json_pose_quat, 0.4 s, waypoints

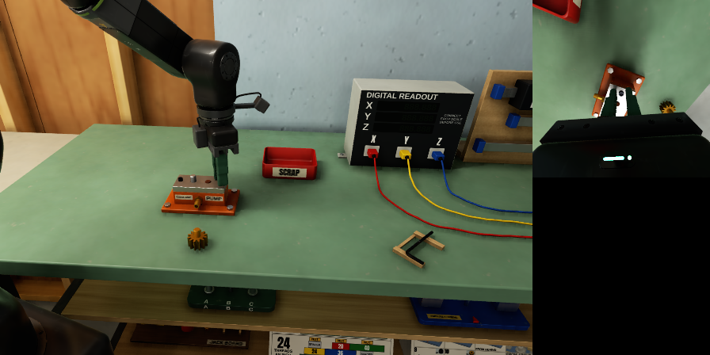R 481 -155 65, 2 -1 -100, -73 -68 -1, 15. Camera -69 -455 415, 82 30 -49, 35 -94 2
{"arm": {"position": [0.481, -0.155, 0.065], "rotation": [0.000, -0.917, 0.398, -0.009], "gripper": 0.015}}

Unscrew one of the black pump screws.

{"arm": {"position": [0.481, -0.154, 0.065], "gripper": 0.009}}
